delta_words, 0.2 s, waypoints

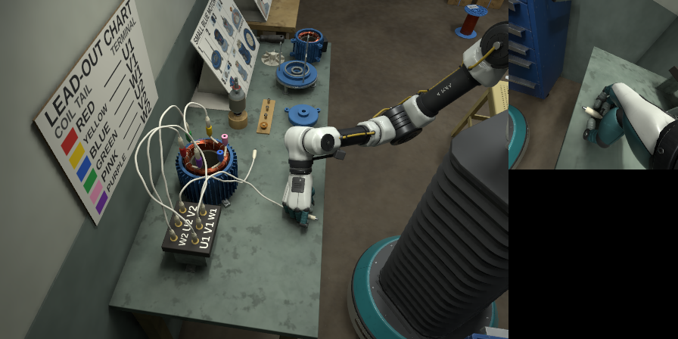R 148 914 588, 23 97 -11, -31 -4 -95, 12, tips 18 28 106, 17 67 108, 6 43 74, -10 40 66, -21 39 59. Base. Camera 911, 0 77 64, 100 0 0

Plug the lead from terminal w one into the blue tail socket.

R down 1 close 6t500504500i501495500m500500500l500500500 B500500500
